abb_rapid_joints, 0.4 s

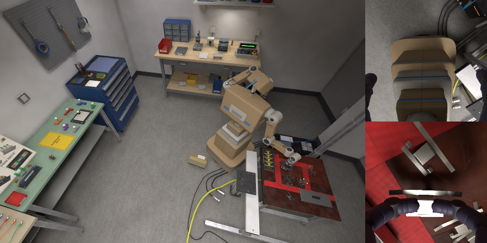R joints 4 7 88 95 13 -101 -20, 32 -615 25, 0 -1 -100, 17 -99 1, 13, tips 0 -16 130, 0 14 130. L joints 124 -14 -88 95 -82 26 -69, 283 -26 337, 0 0 -100, 0 -100 0, 126, tips 0 75 146, 0 -74 147. Torso joints 309. Base. Camera -1148 -536 1673, 36 51 -78, 79 -61 -4
T_ROB_R: MoveAbsJ [4.1,6.9,87.6,94.8,13.5,-101.2,-20.4], vmax, fine, tool0;
T_ROB_R: g_MoveTo 13.4;
T_ROB_R: Set_thumb [0.0,-16.1,129.5];
T_ROB_R: Set_index [0.0,13.9,130.1];
T_ROB_L: MoveAbsJ [123.6,-13.8,-88.5,94.8,-82.1,26.2,-69.2], vmax, fine, tool0;
T_ROB_L: g_MoveTo 126.1;
T_ROB_L: Set_thumb [0.0,74.6,146.0];
T_ROB_L: Set_index [0.0,-74.0,146.6];
Set_torso [308.9];
Set_base [0.0,0.0,0.0];

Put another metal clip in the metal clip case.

T_ROB_R: MoveAbsJ [1.5,6.1,85.8,101.4,18.2,-107.4,-10.1], vmax, fine, tool0;
T_ROB_R: g_MoveTo 0.0;
T_ROB_R: Set_thumb [0.0,-12.9,128.4];
T_ROB_R: Set_index [0.0,9.3,127.6];
Set_base [0.0,-0.1,0.0];
